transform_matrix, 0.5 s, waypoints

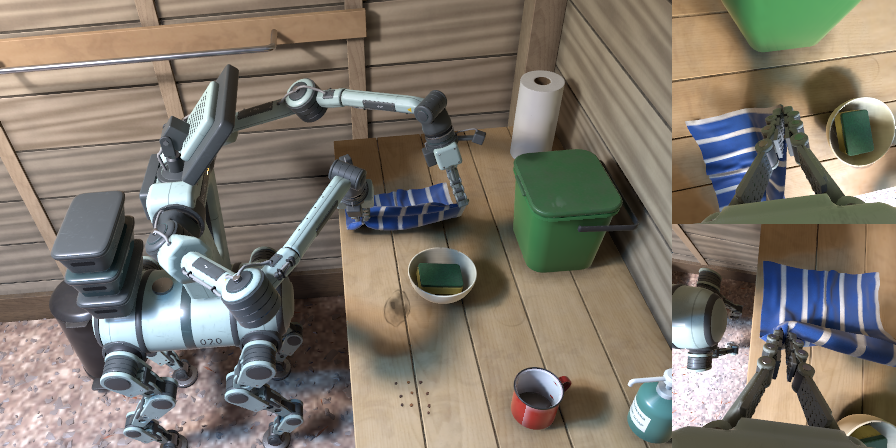R 496 -81 925, 11 47 -87, 99 -12 6, 6. L 728 -106 974, 30 -14 -95, 5 -99 16, 2. Camera 454 -1217 1935, -1 74 -67, 100 -4 -7
right matrix: 0.075 0.991 0.111 0.496 0.874 -0.119 0.471 -0.081 0.480 0.062 -0.875 0.925; gripper: 0.006
left matrix: 0.954 0.051 0.296 0.728 0.094 -0.986 -0.135 -0.106 0.285 0.157 -0.946 0.974; gripper: 0.002

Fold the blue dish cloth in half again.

right matrix: 0.070 0.992 0.103 0.495 0.878 -0.110 0.466 -0.057 0.474 0.058 -0.879 0.935
left matrix: 0.965 0.046 0.259 0.728 0.094 -0.979 -0.179 -0.074 0.245 0.197 -0.949 0.983; gripper: 0.000
